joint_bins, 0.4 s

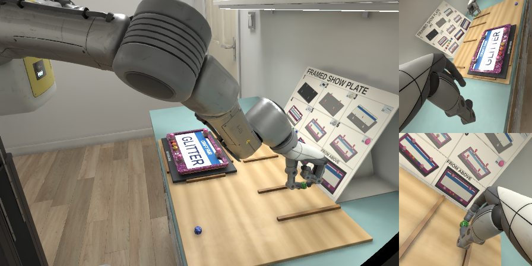R joints 71 54 -108 91 28 -37 97, 727 -262 56, 2 0 -100, 100 1 2, 3, tips 18 38 122, 18 68 124, 7 47 68, -11 45 61. L joints -19 96 1 137 83 -37 -2, 431 386 211, 0 0 -100, -71 71 0, 18, tips 16 -27 122, 17 -75 124, 7 -47 80, -11 -43 72. Torso joints 792. Base. Camera 364 -862 500, 17 91 -39, 98 -21 -7

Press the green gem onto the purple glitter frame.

128 123 132 177 110 77 156 1 128 128 128 128 128 128 128 128 128 127 129 128 127 129 130 128 129 128 128 44 128 128 128 128 128 128 128 128 128 128 128 128 126 128 128 128
